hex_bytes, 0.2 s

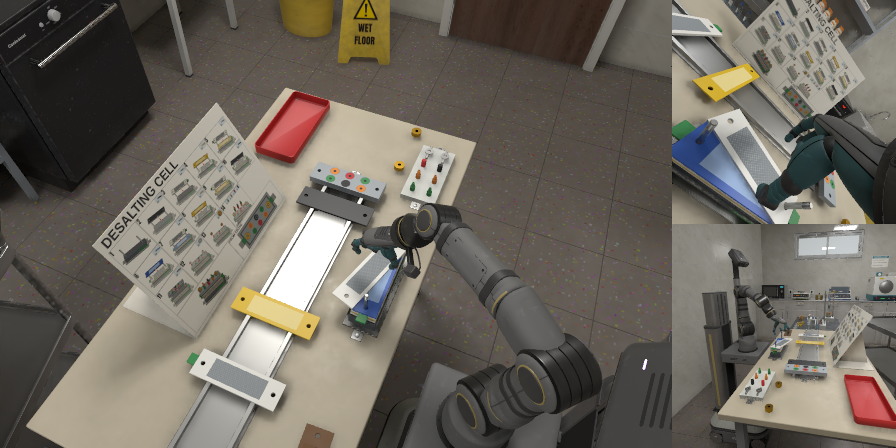R 77 916 589, 0 100 4, -88 -1 47, 44, tips 13 0 102, 13 77 101, 5 36 62. Base. Camera 1033, 0 80 60, 100 0 0

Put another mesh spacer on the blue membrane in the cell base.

7F98348FA81684B98A8048008078038017F37EF800800800800800800
